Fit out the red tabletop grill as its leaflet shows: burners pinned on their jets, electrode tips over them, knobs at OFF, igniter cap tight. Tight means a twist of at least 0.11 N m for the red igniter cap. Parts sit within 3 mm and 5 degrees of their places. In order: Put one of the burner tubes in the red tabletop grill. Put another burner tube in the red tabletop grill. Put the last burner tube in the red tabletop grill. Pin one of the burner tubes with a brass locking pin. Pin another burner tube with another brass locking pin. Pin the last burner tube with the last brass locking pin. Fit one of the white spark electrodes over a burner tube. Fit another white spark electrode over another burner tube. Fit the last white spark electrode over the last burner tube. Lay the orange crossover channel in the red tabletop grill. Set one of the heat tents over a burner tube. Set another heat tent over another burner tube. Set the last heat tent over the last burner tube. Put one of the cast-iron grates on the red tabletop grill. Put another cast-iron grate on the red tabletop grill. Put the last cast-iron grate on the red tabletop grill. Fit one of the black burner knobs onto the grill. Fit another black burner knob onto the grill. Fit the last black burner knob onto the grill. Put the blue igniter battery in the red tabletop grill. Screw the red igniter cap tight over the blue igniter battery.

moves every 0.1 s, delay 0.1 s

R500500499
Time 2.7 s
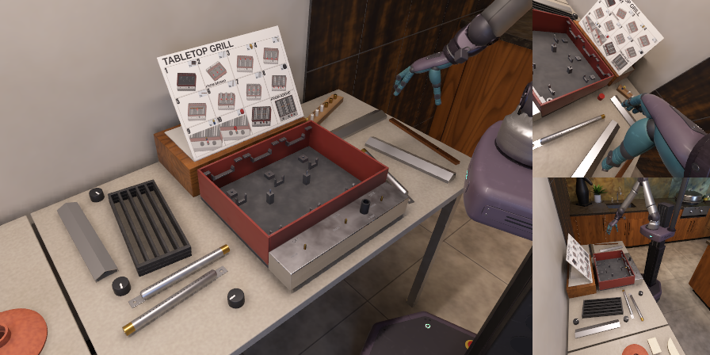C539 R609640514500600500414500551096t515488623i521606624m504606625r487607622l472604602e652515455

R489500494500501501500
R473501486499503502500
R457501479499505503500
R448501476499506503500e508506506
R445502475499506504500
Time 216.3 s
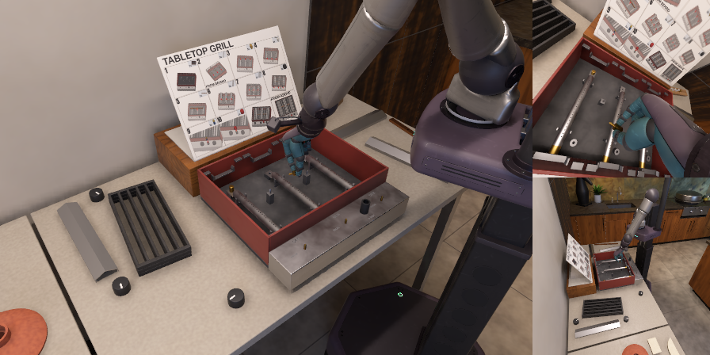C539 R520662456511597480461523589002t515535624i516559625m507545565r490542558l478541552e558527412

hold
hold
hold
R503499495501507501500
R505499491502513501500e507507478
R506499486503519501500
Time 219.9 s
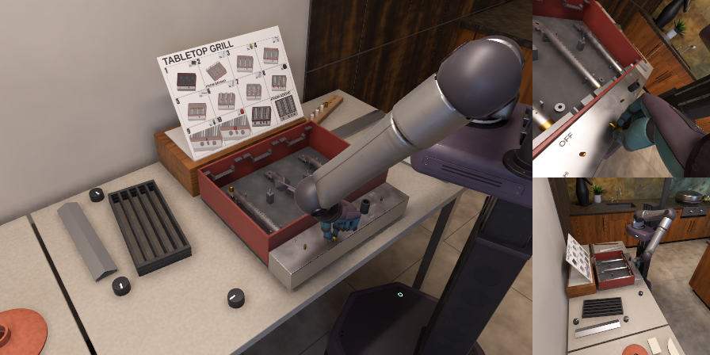C539 R541682419504600497564500576002t515535624i516559625m507545565r490542558l478541552e570559375

hold
R501501501
R501503501
R501504501
R501505501
R501504501
R501504501
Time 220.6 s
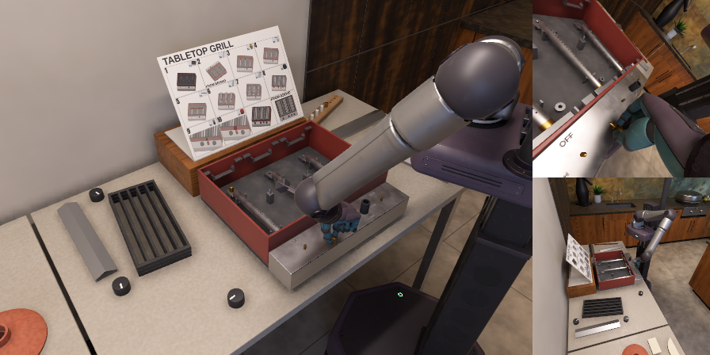C539 R541684419504600497564500576002t515535624i516559625m507545565r490542558l478541552e569560375

R500503500
R500503500
hold
hold
hold
Rt501503499i501497499
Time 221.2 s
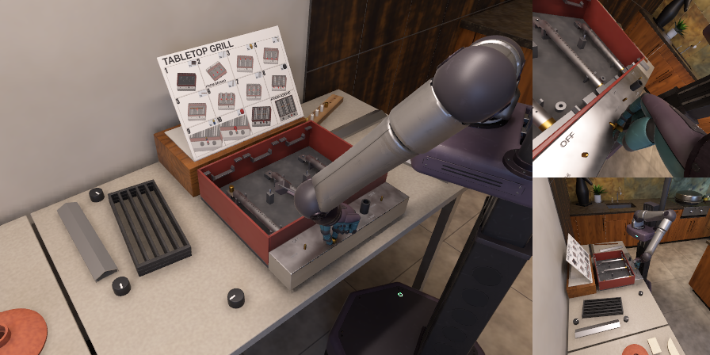C539 R541685419504600497565500576002t515535624i516559625m507545565r490542558l478541552e569561375

Rt501500500i500499500
Rt500498500i500502500
Rt500498500i500503500
hold
hold
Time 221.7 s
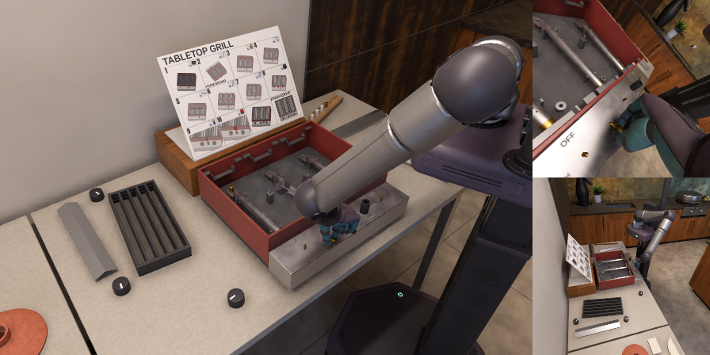C539 R541685419504600497565500576005t515533624i516560625m507545565r490542558l478541552e569561375

Ri499502500
Rt500498500
hold
Ri499501501
hold
Rm499499509r500499508l501498507
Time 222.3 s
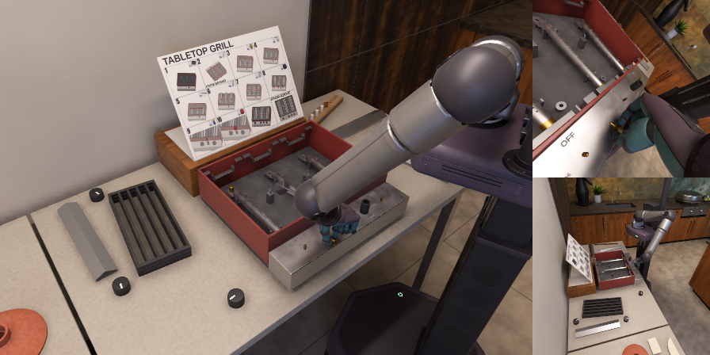C539 R541685419504600497564500576006t515532624i515561625m507545565r490542558l478541552e569561375

Ri500502500m499499506r500499505l500499504
Rt500496500i499507500l500499503
R501499501i499508500m500500502r500500502l500500502
R501496501t500495500i499509500m500500502l501499503
R501488501i499507500m500500502
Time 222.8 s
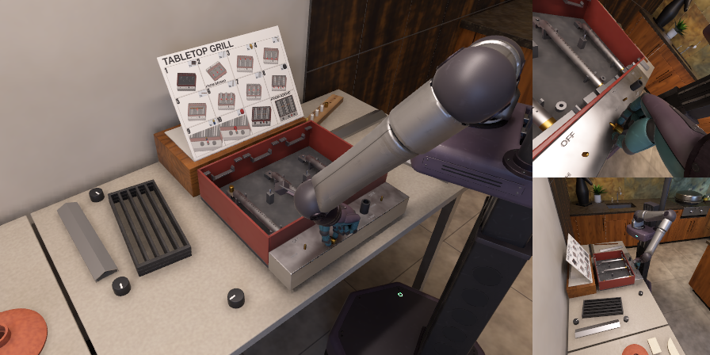C539 R541685419504600497564500576012t515528624i515566625m506544572r490541564l479540558e569561375

R501480500t500497500i500503500m500500502r500500502
R501475500i500499500
R501472500
R503466498
R506460494
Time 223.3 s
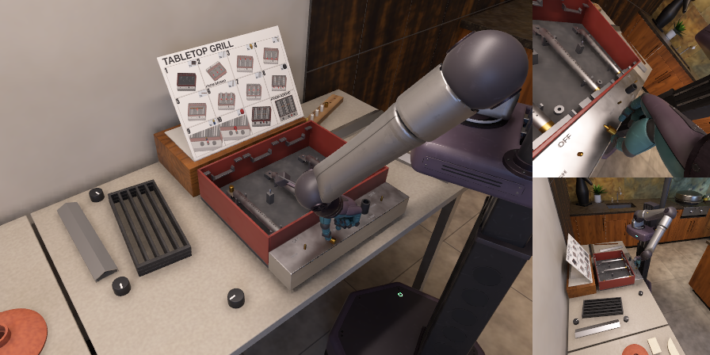C539 R541676419504600496564500576016t515525624i515569625m506543574r490540566l479539560e572553376

R508454492e527467503
R508454492
R507459493
R506468495
R504479497
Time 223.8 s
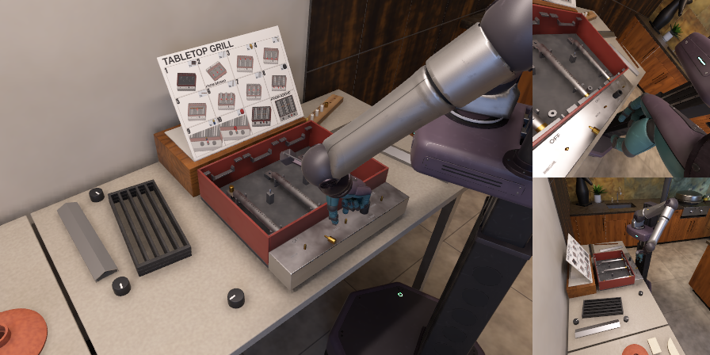C539 R543661416504600496564500577016t515525624i515569625m506543574r490540566l479539560e581542377

R502488499
R501494500
hold
hold
hold
